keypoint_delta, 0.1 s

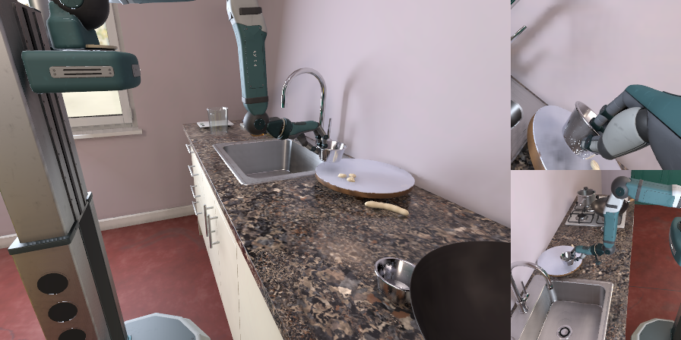R 204 255 848, 56 82 14, 79 -58 20, 0, tips 16 38 125, 21 53 126, 4 53 126. Camera 371, 0 36 93, 100 1 0

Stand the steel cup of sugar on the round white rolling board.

R540506515501498501501498501t501512496i500492497m500495497
